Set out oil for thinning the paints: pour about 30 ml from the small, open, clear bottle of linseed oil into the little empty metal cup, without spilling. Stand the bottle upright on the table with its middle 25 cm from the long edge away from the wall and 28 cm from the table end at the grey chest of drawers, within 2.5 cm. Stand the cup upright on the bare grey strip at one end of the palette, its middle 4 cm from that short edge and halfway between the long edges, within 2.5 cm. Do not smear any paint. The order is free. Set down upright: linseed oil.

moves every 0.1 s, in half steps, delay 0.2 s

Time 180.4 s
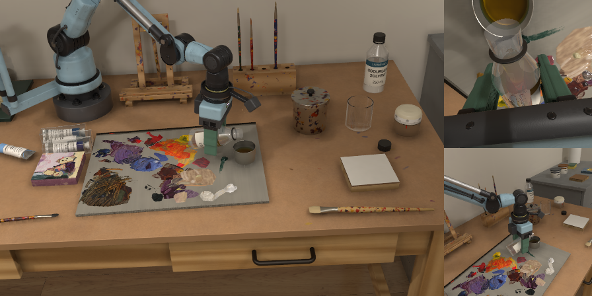C535 R487680507491600503471500404051

R500500500
hold
hold
hold
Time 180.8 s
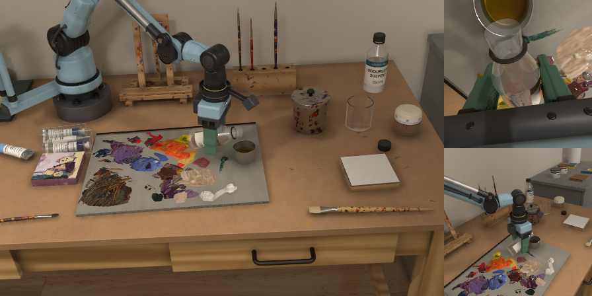C535 R488680507492600502471499404051

hold
hold
hold
hold
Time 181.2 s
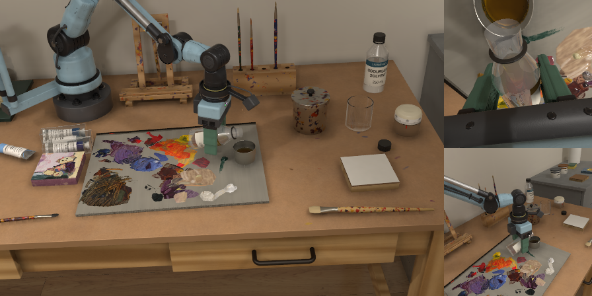C535 R488680507492600502471499404051

hold
R500498500501500498500
R503496500500500497500
R503496500499500494500
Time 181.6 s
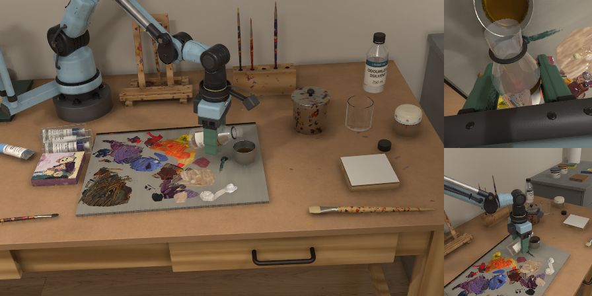C535 R488680507492600502471500404051

R503496500498500493500
R501494498496500492500
R501492498497500490500
R503490500497500490500
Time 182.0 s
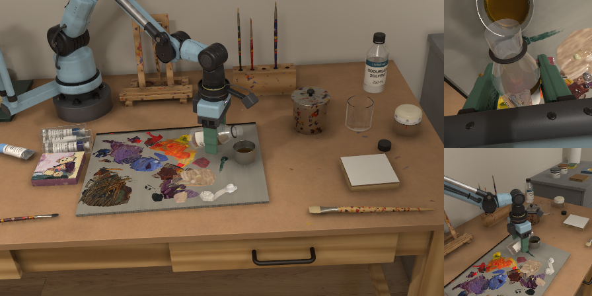C535 R488679507496600501471500404051

R504490501497498488500
R504488501496498486500
R506486499495498483500
R507484501494500482500
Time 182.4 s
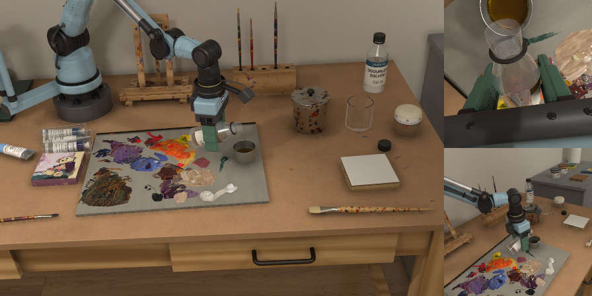C535 R489677507504600499471500404051

R509482502495498481500
R512482501495498478500
R514480501495498478500
R517480501493498477500
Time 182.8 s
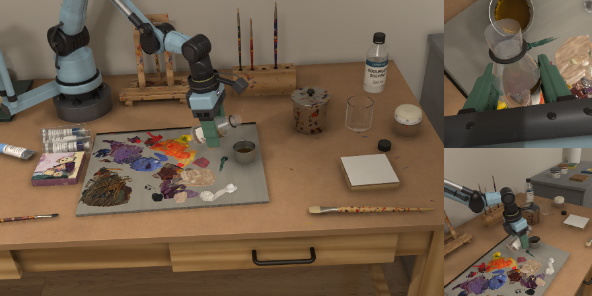C535 R490674507516599495472500404051

R522478502494496475500
R524478501493494474500
R530478504494494472500
R535478504494496472500
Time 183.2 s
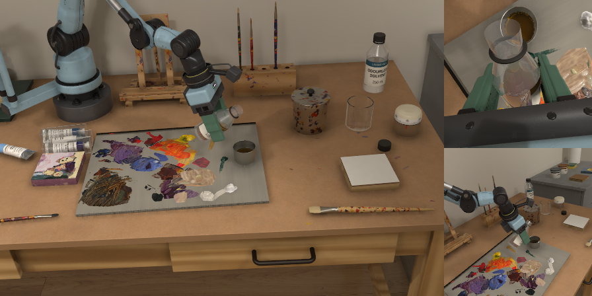C535 R494670507533594492474500403051

R539480505495496473500
R540482504494494475500
R543484503494494475500
R546484503494494475500
